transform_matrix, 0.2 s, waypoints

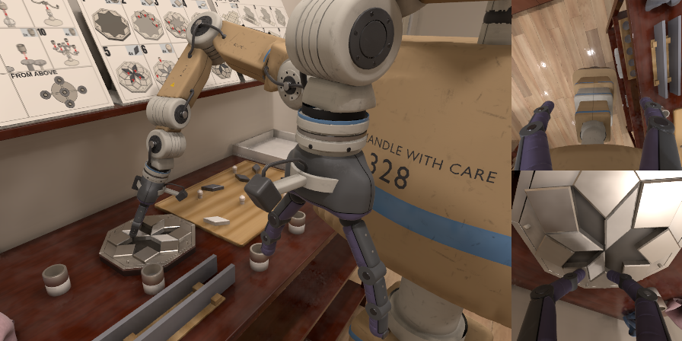R 279 -593 808, 33 -22 -92, 58 81 1, 32, tips 0 -25 146, 0 23 146. L 283 -32 1032, 0 0 -100, 0 -100 0, 126, tips 0 75 146, 0 -74 147. Base. Camera 513 140 1276, -59 -70 -40, -77 64 1
right matrix: -0.742 0.585 0.328 0.279 0.542 0.811 -0.220 -0.593 -0.395 0.014 -0.919 0.808; gripper: 0.032; thumb: 0.000 -0.025 0.146; index: 0.000 0.023 0.146
left matrix: 1.000 0.000 -0.002 0.283 0.000 -1.000 0.002 -0.032 -0.002 -0.002 -1.000 1.032; gripper: 0.126; thumb: 0.000 0.075 0.146; index: 0.000 -0.074 0.147
base: 0.000 0.000 0.000

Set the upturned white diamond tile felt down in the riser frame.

right matrix: -0.700 0.674 0.238 0.276 0.644 0.739 -0.198 -0.589 -0.309 0.015 -0.951 0.808; gripper: 0.025; thumb: 0.000 -0.022 0.145; index: 0.000 0.020 0.145
left matrix: 1.000 0.000 -0.002 0.284 0.000 -1.000 0.003 -0.032 -0.002 -0.003 -1.000 1.032
